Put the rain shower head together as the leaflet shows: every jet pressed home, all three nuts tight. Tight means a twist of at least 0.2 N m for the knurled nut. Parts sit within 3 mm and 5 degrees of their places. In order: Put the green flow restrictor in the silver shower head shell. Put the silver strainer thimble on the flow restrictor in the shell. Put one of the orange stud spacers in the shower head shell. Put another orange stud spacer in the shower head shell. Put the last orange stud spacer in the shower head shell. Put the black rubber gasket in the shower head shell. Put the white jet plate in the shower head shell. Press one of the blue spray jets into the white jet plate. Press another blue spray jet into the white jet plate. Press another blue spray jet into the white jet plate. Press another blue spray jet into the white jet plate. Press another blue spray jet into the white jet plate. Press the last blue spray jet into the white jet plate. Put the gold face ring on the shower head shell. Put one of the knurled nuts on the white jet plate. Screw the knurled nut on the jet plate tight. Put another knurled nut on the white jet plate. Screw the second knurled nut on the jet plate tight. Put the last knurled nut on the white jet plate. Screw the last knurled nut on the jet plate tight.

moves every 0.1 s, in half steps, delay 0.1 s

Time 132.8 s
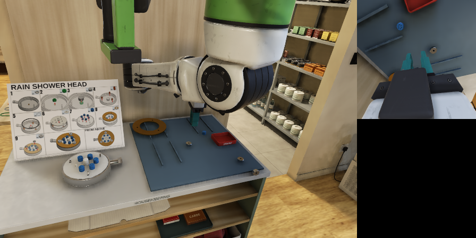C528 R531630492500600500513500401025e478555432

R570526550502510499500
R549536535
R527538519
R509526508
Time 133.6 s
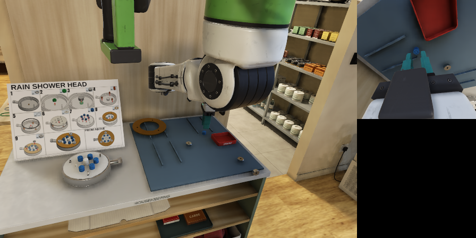C528 R543639500500600500509500400025e492559438

R497542503
R497548500
R500538500
R500520500
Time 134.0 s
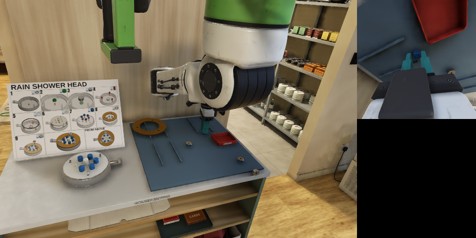C528 R542647501500600500509500400031e494564438

R502508499
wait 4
R500498500500500500475
hold
hold
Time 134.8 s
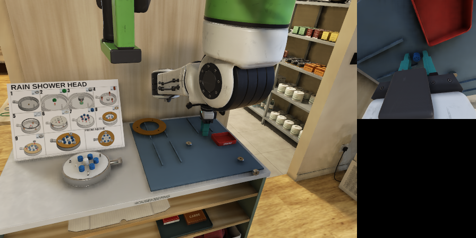C528 R542648500500600500509500400034e494565438

hold
hold
hold
hold
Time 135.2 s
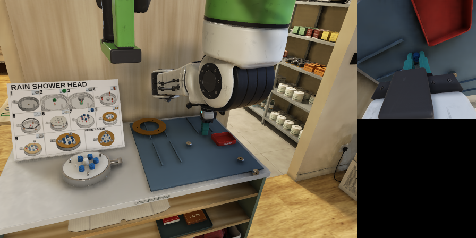C528 R542648500500600500509500400018e494565438

hold
R500482500
R499454498e486472505
R486430491e466458500
R465420478500502500500e443454489
